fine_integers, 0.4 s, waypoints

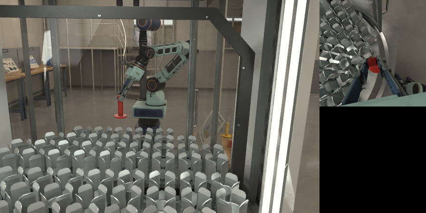R -115 -474 472, -47 -25 -85, -47 88 0, 27. Base. Camera 214 -1937 779, -8 97 -23, 100 8 2
-11464,-47393,47236,6241,-25186,1797,2684,0,0,0

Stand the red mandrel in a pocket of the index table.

-25443,-53263,48568,4906,-25362,1458,37,-2,13,0
